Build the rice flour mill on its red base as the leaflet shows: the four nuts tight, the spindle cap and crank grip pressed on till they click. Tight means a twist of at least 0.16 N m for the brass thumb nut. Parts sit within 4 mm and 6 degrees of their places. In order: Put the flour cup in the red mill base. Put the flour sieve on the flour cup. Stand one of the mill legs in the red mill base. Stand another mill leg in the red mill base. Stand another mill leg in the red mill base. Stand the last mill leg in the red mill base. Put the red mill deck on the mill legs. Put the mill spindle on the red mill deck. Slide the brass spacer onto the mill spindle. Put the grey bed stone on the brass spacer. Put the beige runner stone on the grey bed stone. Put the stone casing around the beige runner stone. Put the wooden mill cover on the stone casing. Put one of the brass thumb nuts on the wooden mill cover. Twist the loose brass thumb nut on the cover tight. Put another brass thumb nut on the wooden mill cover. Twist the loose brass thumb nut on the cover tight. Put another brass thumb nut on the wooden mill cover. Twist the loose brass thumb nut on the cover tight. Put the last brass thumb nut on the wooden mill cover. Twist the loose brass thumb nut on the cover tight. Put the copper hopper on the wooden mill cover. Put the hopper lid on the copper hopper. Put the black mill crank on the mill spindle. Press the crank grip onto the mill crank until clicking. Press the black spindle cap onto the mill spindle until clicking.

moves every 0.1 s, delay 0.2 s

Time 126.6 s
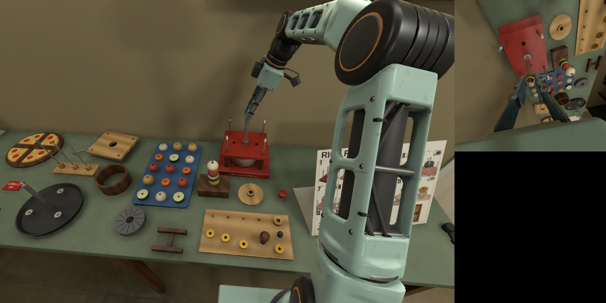C546 R522608403468595505490501401021e550525314 E504546

R500536500
R500534500
R500531499
R500524499
R499517499
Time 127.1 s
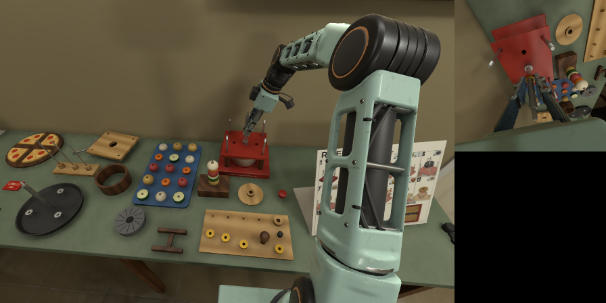C546 R522628403467594504490501401021e552530319 E504546

R499511500
R500506500
hold
R500501499
hold
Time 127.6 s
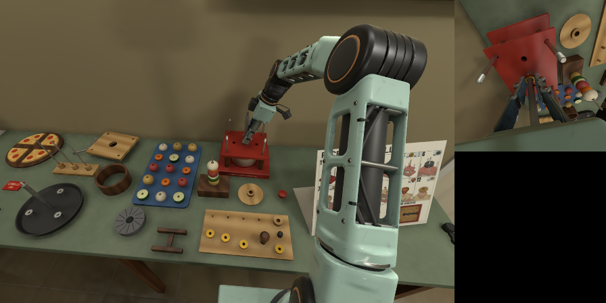C546 R522637403468594505489501401021e552532322 E504546

R500501499499500500518
hold
hold
hold
hold
hold
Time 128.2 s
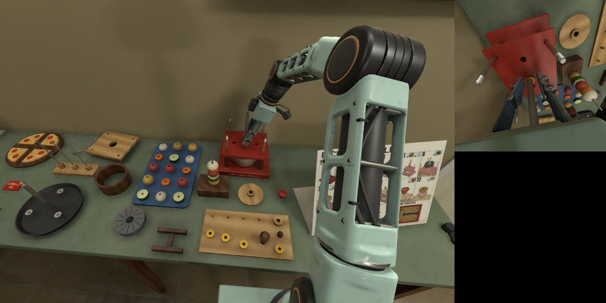C546 R522637402468595504489501401039e552533322 E504546

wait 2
R506492500e506498497
R514484499
R522475498
R525470498
R522466498500498500500
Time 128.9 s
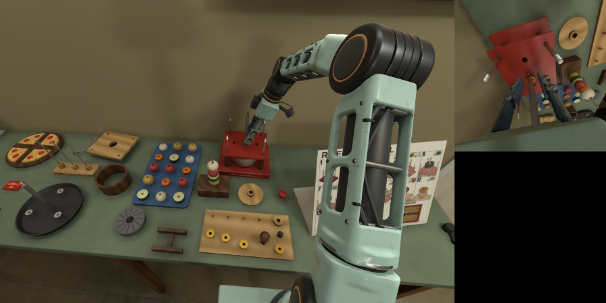C546 R525634402468595504489501401039e554531320 E504546

R516462498500497500509
R503453497500494500500
R490448494499491500515
R476449487499488500500
R465454480499487501510
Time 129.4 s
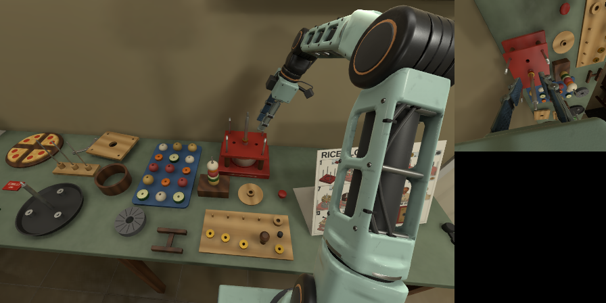C546 R534613401467594503494502400048e556526314 E504546

R455463474499487501500
R448472470499487500509
R446483468499488500500e485488485
R443488467499489501507
R445494467499490501500
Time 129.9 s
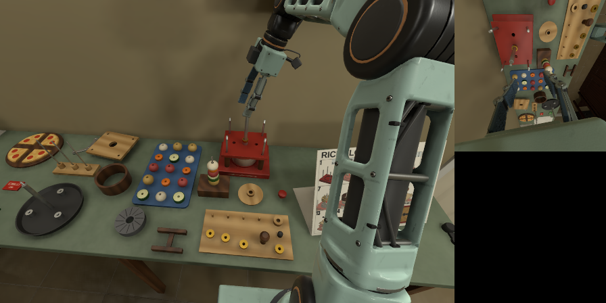C546 R514590389468594495518501402070e548518307 E504546

R443498467499489501507
R444503468499490501500
R443507467499490501508
R445513468500489501500
R445519468500489501509
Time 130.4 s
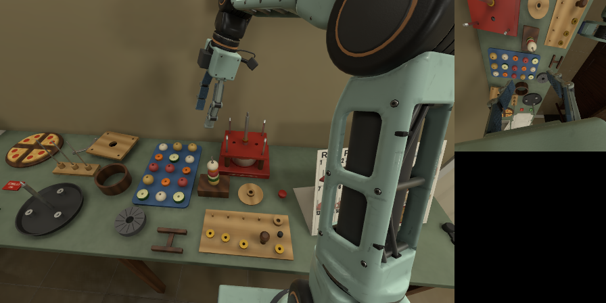C546 R483588371469594487537500407083e538513300 E504546

R449526470500489501500
R452531471500489501509
R455537473500489500500e483513517
R456542474500489500508e481516521
R460546477500489501500e478518520
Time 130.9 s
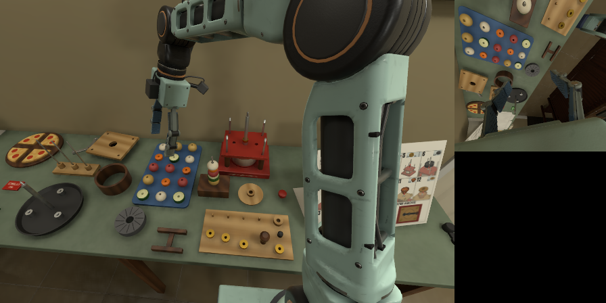C546 R454599354472594481556500417103e528515302 E504546

R464549478500489501508
R467553479500489501500
R470554482500490501507
R474555484500491501500
R476557485500491501507
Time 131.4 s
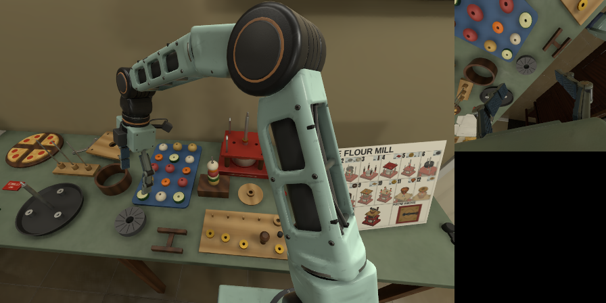C546 R432626341477594474573499431118e515527314 E504546

R479552488501492501500
R482546489501493501500
R488533493501495501500e486524509
R493522495500497501500
R497510498
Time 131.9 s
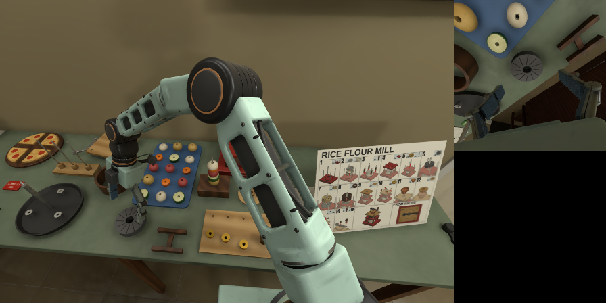C546 R419654333481593470583499444129e500544322 E504546

R499503499500499500500
hold
hold
R501510501
R501521502
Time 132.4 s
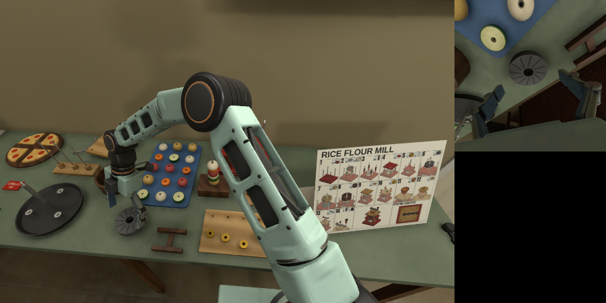C546 R417660332481593469585500447129e498549324 E504546

R500523501
R500518500
R500510500
hold
hold
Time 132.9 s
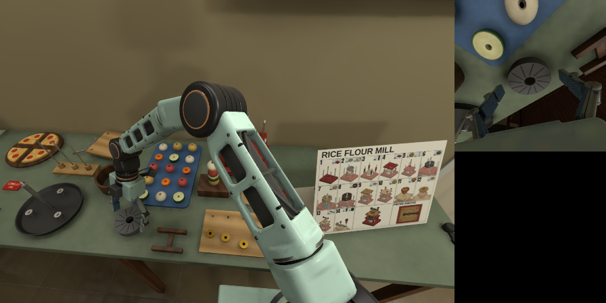C546 R417669332481593469585499447129e496554326 E504546

R500500500501500500460
R500500500501500500460
R500500500500500500460
R500500500500500500468
hold
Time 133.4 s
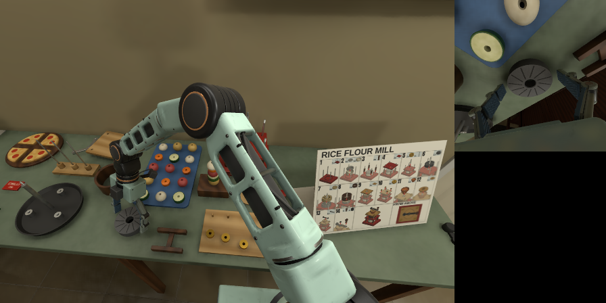C546 R417670333481593470585500447119e495554325 E504546

hold
R500498500
R500491500
R500482500
R500477500
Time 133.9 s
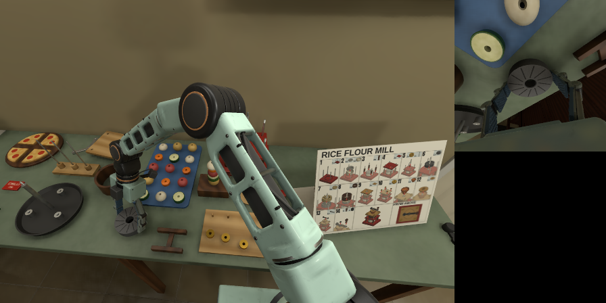C546 R417670333481593470585500447099e495554325 E504546

R500479500
R500487501
R500495500
hold
hold
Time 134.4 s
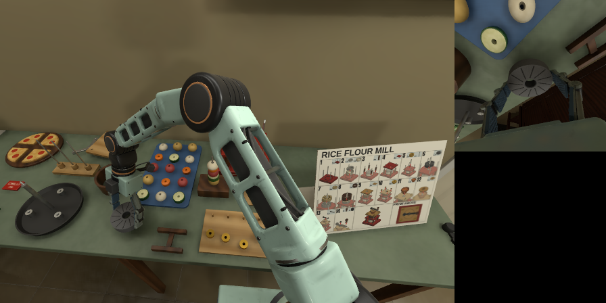C546 R417661333481594470585500447099e497549323 E504546

R505489503500503501500
R510477507500505501500
R517463512500508500500
R522454515499510499500e527471492
R526445519499512500500
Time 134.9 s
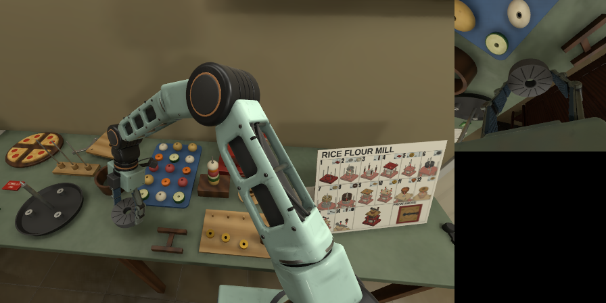C546 R420655334479593471582501443099e500545323 E504546

R530443521499513500500
R531442522500513500500
R533442524500514499500
R536446525499514499500
R538448527499515500500
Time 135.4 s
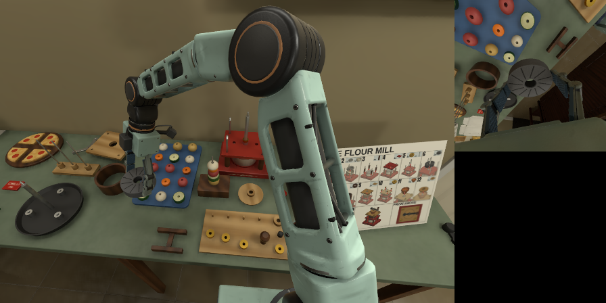C546 R436625345473593477566501425099e517526314 E504546

R541453529500515500500
R544458531500515500500
R549467535500515500500e522492492
R553478537500514499500
R556489538499514499500
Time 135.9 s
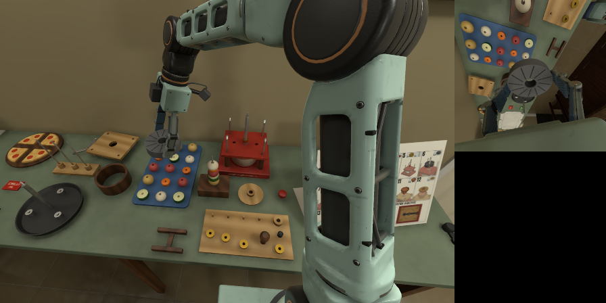C546 R458600361467593485542500409099e530515303 E504546

R556496538500514500500
R557500539500514500500
R557500538500513500500
R556500538500513499500
R555499538501513499500
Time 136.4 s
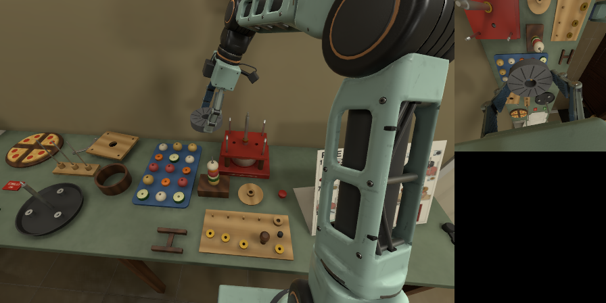C546 R489596382464593493516499401099e540516304 E504546

R551499534501512499500
R545499530500511499500
R534499522500508500500
R521499514501505500500
R510499506
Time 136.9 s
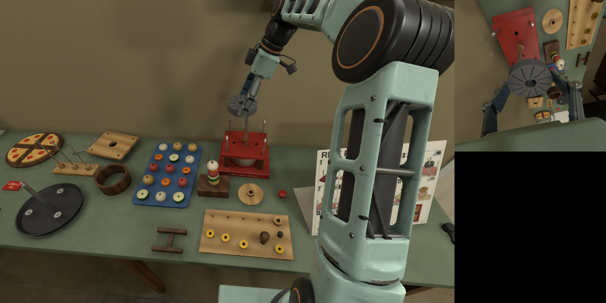C546 R517596400465594501493499400099e548522312 E504546

R502498501
hold
hold
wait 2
R500505499
R501510499
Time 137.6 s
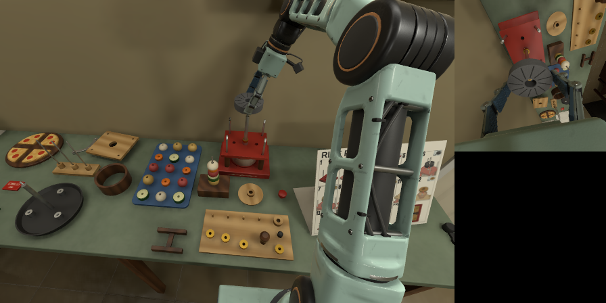C546 R521596403465594503490500400099e550524314 E504546

R501511499
R501510499e505501500
R500512499
R500514500
R500521500
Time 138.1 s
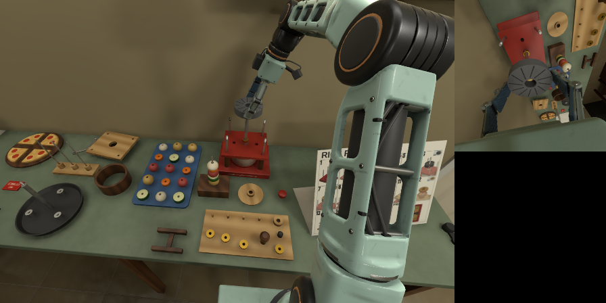C546 R521601403465594503490500400099e551525314 E504546

R500527500
R500531499
R501532499
R501532499
R501533499
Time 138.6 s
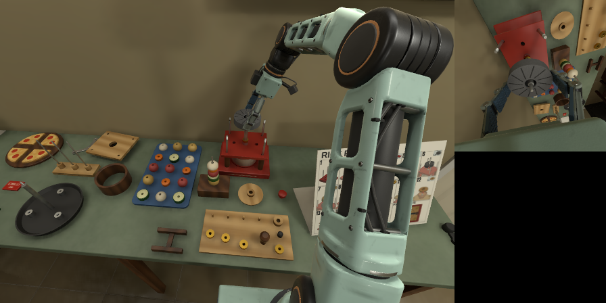C546 R521615403465594503490499400099e552527317 E504546

R500532500
R500530500
R500525499
R500519499
R500513500
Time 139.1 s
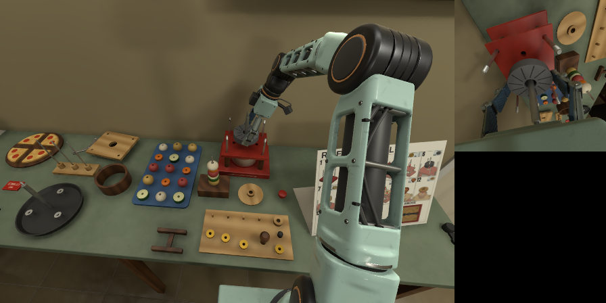C546 R521634403465593503490499400099e553533321 E504546

R500509499
R500503499
hold
R501499500
hold
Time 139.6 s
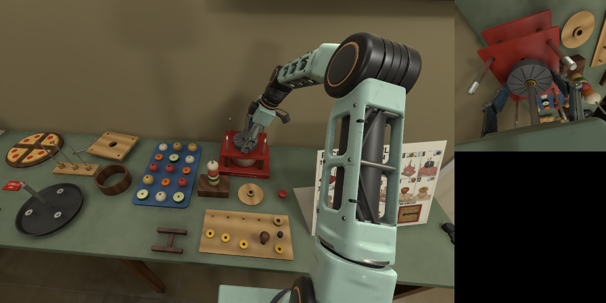C546 R521641403465593503490500400099e554535324 E504546

R500500500500500500516
hold
hold
hold
hold
hold
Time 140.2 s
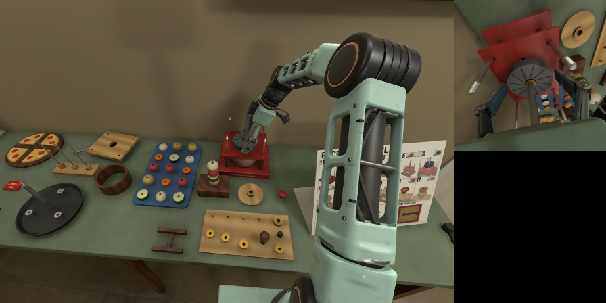C546 R521641403465593503490500400115e554536324 E504546

R504491499
R508481499e506493492
R512469499
R514464499
R514462500
R515463499
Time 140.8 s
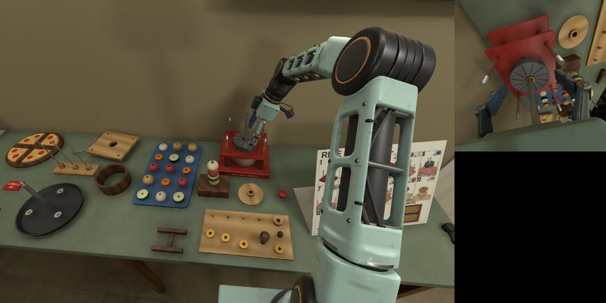C546 R524633402465593503490500400116e555532321 E504546

R517473499500499499500
R521487500500498498500
R530503501500496497500
R540514501501494495500
R550521500501493492500
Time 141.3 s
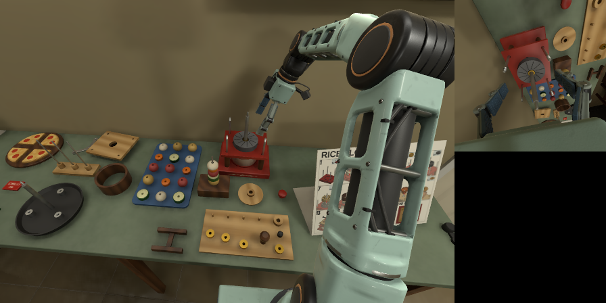C546 R534617402466594503492501400115e557528316 E504546

R556523500502492491509
R558525501502491491500
R560525501502490490500e518514506
R561526501502490490500
R560525501502491490500
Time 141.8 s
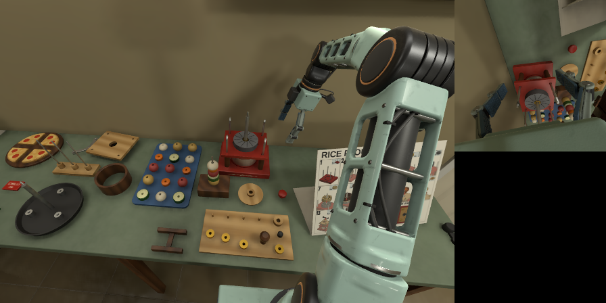C546 R561628402479598502506503400124e564533319 E504546

R561525501502491490500
R560524502502491490505
R561525501502491490500
R559525501503491490500
R560525501503491490500
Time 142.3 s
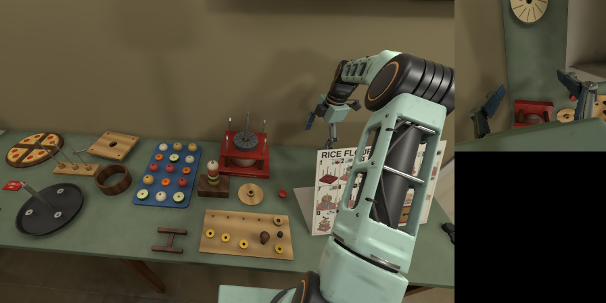C546 R595642403496600503525504403125e573543322 E504546

R558523502503491490500
R553521502502492491500
R546519501502493492500e515521500
R533514501502495494500e512515499
R521508501502497496500e507509501
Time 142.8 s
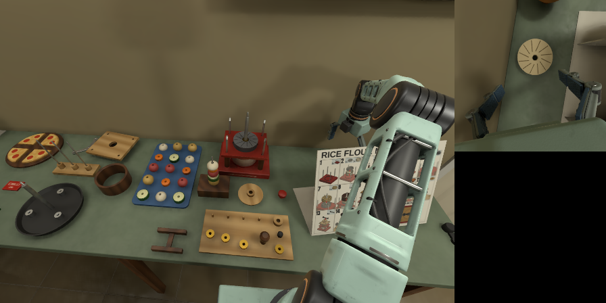C546 R627655403512599507542501409129e583556324 E504546

R510503502501499497500e502504500
hold
hold
hold
R500507498
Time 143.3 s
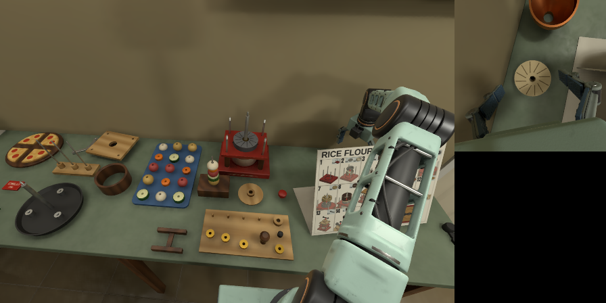C546 R638659403518598510546500411129e586561324 E504546

R500513496
R501519496500500501500
R501520498
R500517499
R499511500
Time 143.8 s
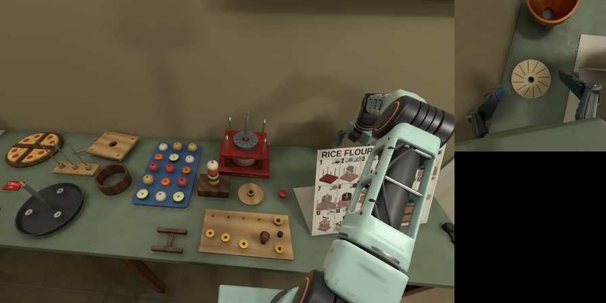C546 R638664402518598510546500411129e587563324 E504546

R499506500
hold
hold
R500499500500500500460
R501500500500500500460
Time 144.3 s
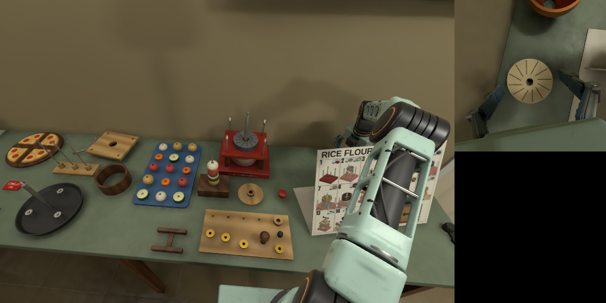C546 R638670402518598510546500411129e588565325 E504546

R501500500500500500460
R500500500500500500465
hold
hold
R500499499
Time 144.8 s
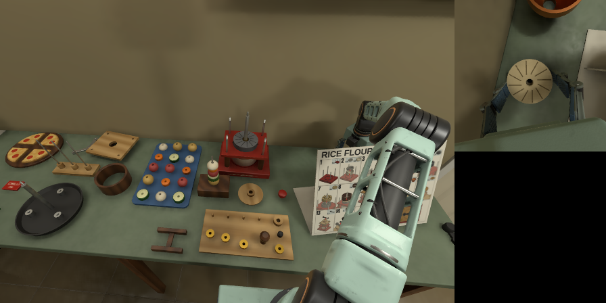C546 R638670402518598510546501411096e588566325 E504546

R500491500
R500482500
R500476501
R500478500
R500486500
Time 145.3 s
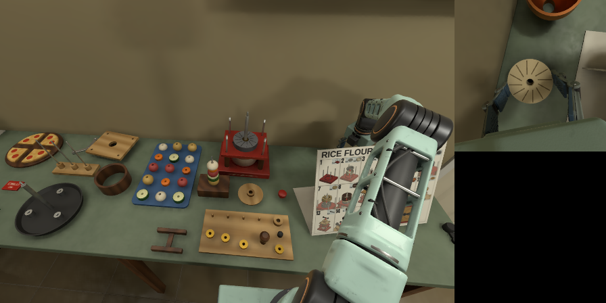C546 R638667402518598510546500411096e587564324 E504546

hold
hold
R495489500500498500500
R489477500500497500500
R482464500500495500500
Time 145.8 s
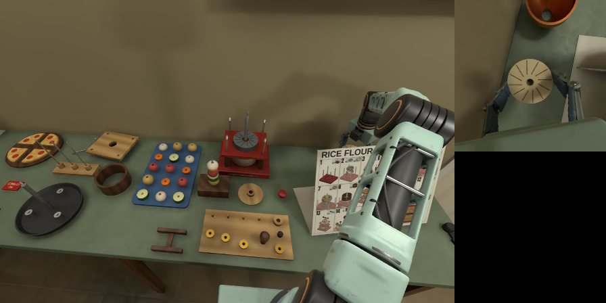C546 R638661402518598510546500411096e587561323 E504546

R476455500500493500500
R471447500500493500500
R468443500500492500500
R465443500500491500500
R462443500499491501500e484470484
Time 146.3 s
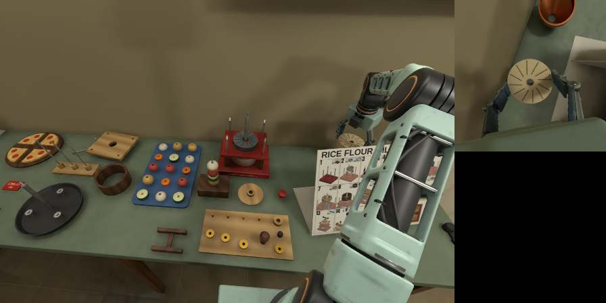C546 R627641402517598512555501417096e581545318 E504546

R460444500499490501500e484474485
R459448500499490500500e482476486
R454452501500491500500
R450455501500490500500
R444464500500490500500
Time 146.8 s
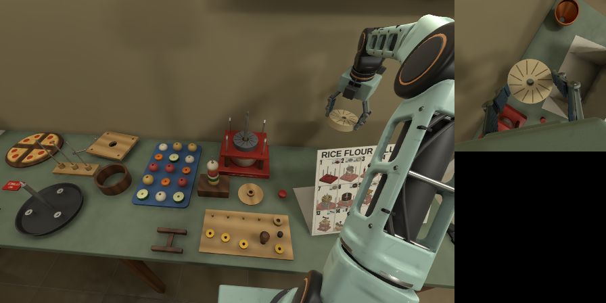C546 R606612402515598514570500428096e571528310 E504546

R441474500500490500500
R437486501500491501500
R434494500500491501500
R434498500500491500500
R434498500500491500500
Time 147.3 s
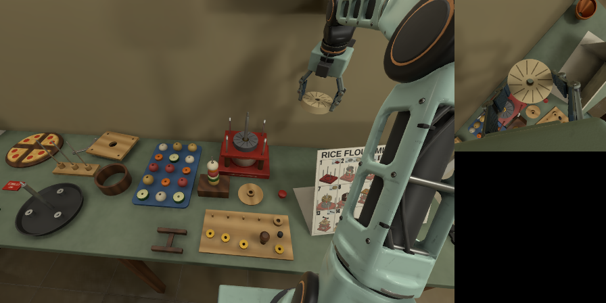C546 R575596403512598517582500442096e558519304 E504546

R434499500500491501500e484499503
R435499500500491501500e485501505
R440498500500492500500e484501506
R449498499500493500500
R463499499500495501500
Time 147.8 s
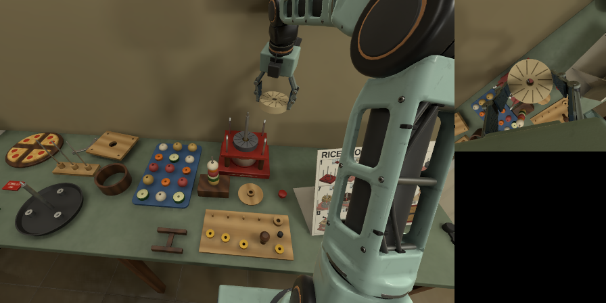C546 R539596403509598519590500457096e547517304 E504546

R477498500500497501500
R489498500
R497498499
R500498499
hold
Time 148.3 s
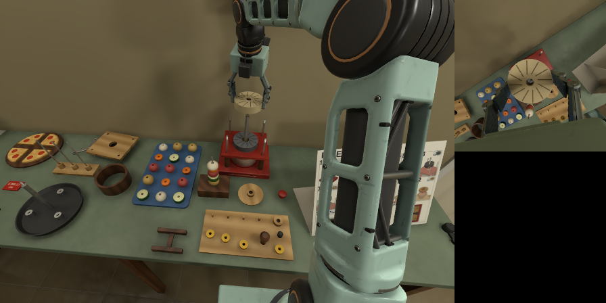C546 R520596403507598519593500465096e542518307 E504546

R500499499
R500505498
R501510497
R501511497
R500510498501500499500
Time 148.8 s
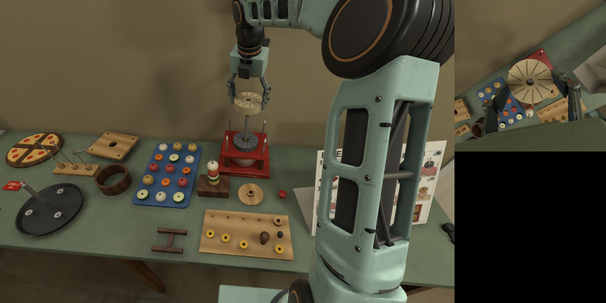C546 R520597403507598519593500464096e542518307 E504546

R500511499
R500514499
R500522499
R500528499
R500533499
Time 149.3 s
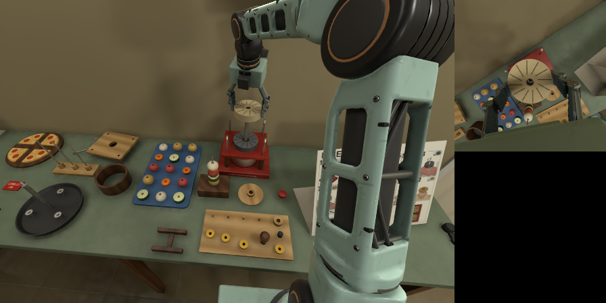C546 R521605402508598520593500464096e542518307 E504546

R500533499
R500533499
R500532499
R500527499
R500520499
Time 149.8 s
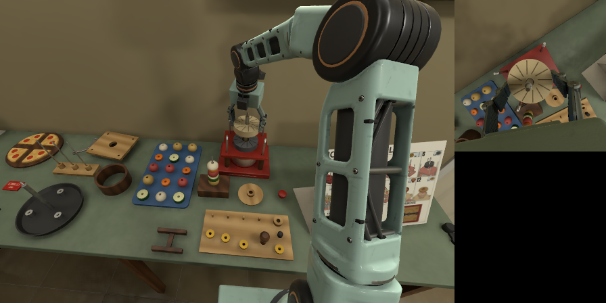C546 R521623402508598520593500464096e542522312 E504546

R500514499
R500509499
R500503499
hold
hold
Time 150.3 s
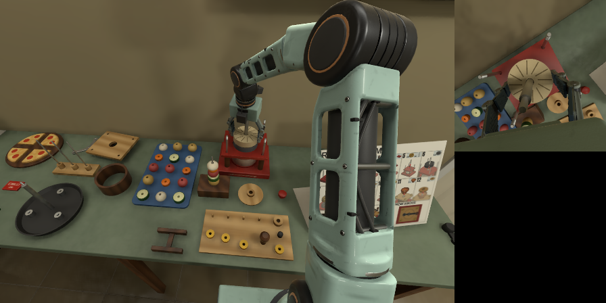C546 R521635402508598520593500464096e541525316 E504546

hold
R500500499500500500519
hold
hold
hold
hold
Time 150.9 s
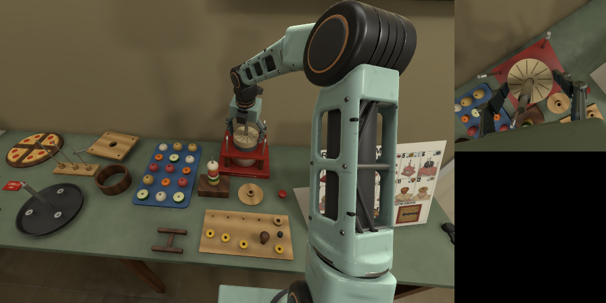C546 R521635402508598520593500464114e541525316 E504546

hold
R502491505
R504481511e507502501
R506471517e507503502
R508465520
R507460520500499500500
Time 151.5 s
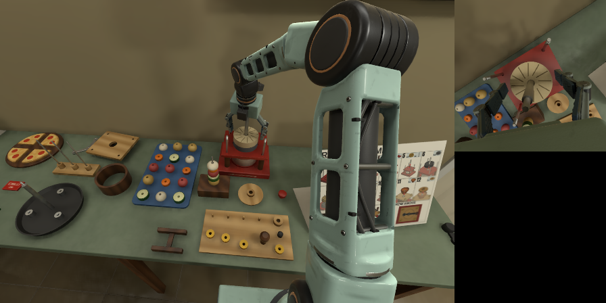C546 R521631404508598520593500464115e542525316 E504546

R505457516501497500506
R495455507502494501500
R483455498502491501500
R464458491503488500500
R449467486504487500500
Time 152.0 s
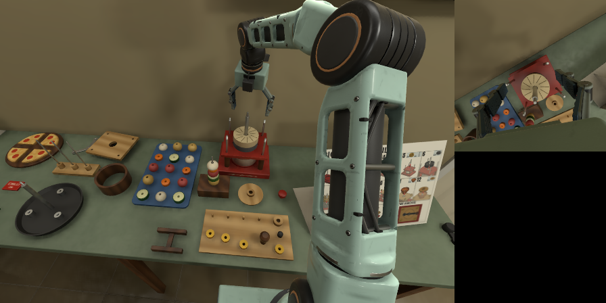C546 R523609412506597522595501469121e543525315 E504546

R441477483504487501500
R437484482503487501506
R434490482503488501500e483497495
R435495482503489500500e483500498
R434498481503489501500
